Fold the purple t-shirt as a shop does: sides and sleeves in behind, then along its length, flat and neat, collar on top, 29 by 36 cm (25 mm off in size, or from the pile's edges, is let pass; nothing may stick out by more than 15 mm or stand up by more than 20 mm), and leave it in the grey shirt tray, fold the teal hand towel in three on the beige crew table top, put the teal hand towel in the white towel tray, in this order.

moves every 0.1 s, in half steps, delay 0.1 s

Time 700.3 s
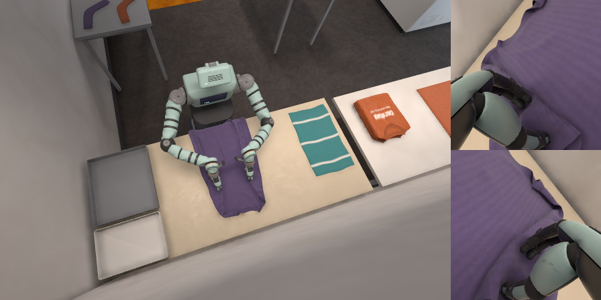C570 R501852318498600505530505405036t513516604i517564605m504565605e426803368 L551853334498600505471495596036t513484604i517435605m504434605e584824417

Rt502524494i500486497m500493498 Lt502477494i500514497m500507498
Ri500487497m500492498 Lt501481494i500513497m500508498
Rt500508498i500494499m500494499 Lt501490498i500507499
Rt499499501 Lt500498500i500503500m500504500
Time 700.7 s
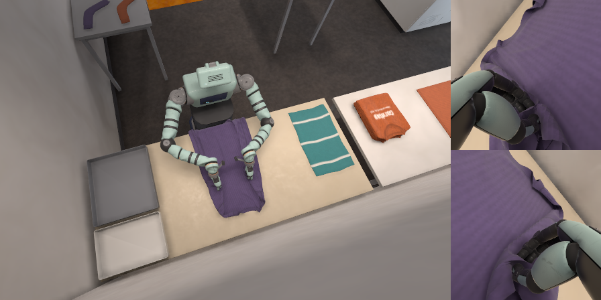C570 R501852318498600505530505405006t514535600i517551603m504557603e426803368 L551853334498600505471495596007t514464599i518448603m504442603e584824417

R500498503t499495503i500502501m500499501 Lt499503503i500500501m500502501
Rt499497502i500501501m500499501 Lt500501501i500502500m500503500
Rt500500501i500499501m500498501 Lm500503500
Rt500504499i500496499m500497499 L500498503t500496499i500504499m500504500
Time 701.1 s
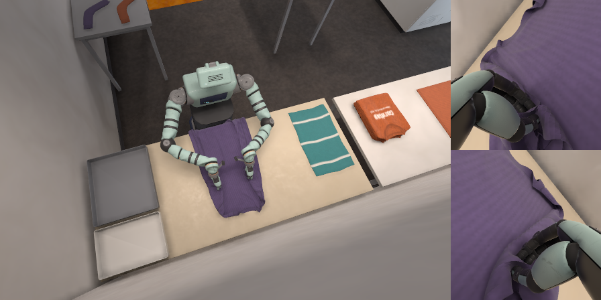C570 R501852318498600505530505405009t513532602i517552604m504556605e426803368 L551853334498600505471495596006t514466601i518449604m504445604e584824417

Rt501513495i500490497m500494498 Lt501489496i500508498m500505499
Rt502517492i500488495m500492497 Lt501485494i499511496m500506498
Rt503521489i499486494m500491497 Lt503479489i499516493m500508497
Rt503521488i499484493 Lt503478488i499517492m500508497
